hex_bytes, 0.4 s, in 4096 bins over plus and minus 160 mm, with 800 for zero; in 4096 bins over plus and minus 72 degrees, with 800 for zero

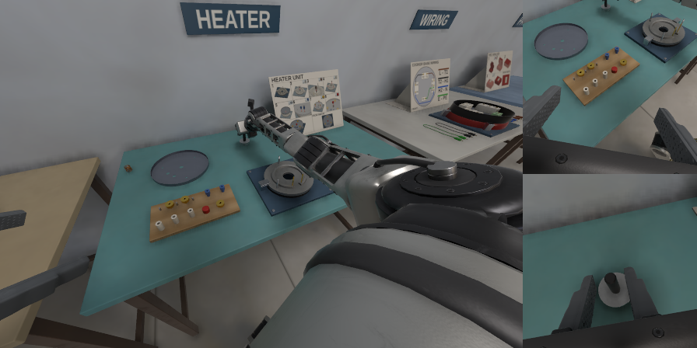R -79 391 741, -33 65 69, 90 0 43, 34. L -264 199 101, 24 60 76, 89 17 -42, 110. Base. Head -43 41. Camera 1261, 0 66 75, 100 0 0

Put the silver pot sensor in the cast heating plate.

79E8038B7800800800B0D800800800800800800000800800800800800
